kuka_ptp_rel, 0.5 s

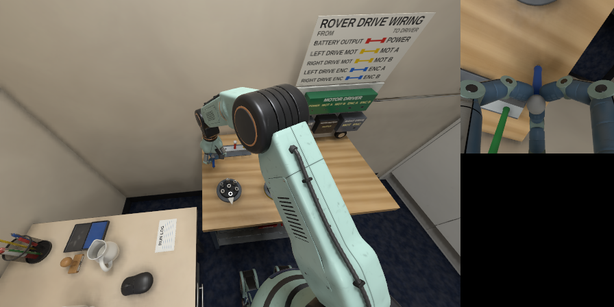R joints -23 44 80 -4 49 -60, 532 234 82, 0 1 -100, 8 100 1, 8, tips 0 -13 131, 10 6 131, -10 5 130. Torso joints 281. Base. Camera 47 202 726, 62 -6 -78, -10 -99 0

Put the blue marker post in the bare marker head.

PTP_REL {A1 -0.06, A2 -1.25, A3 -0.13, A4 0.07, A5 1.38, A6 -0.05}
GRIP(0.0)
SET_thumb({thumb_x 0.0, thumb_y 1.0, thumb_z -0.9})
SET_index({index_x -1.0, index_y -0.8, index_z -0.5})
SET_middle({middle_x 1.0, middle_y -0.6, middle_z -0.3})
